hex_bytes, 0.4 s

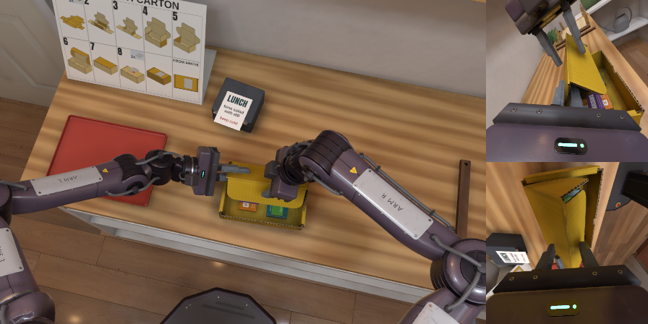R 61 975 274, -34 94 5, -18 -1 -98, 48. L 0 1001 305, 95 31 2, -17 58 -80, 8. Base. Camera 2023, 0 95 32, 100 0 0

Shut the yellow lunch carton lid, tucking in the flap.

80883581F8047FB7F89207FE80A8007ED809806B4D800800800
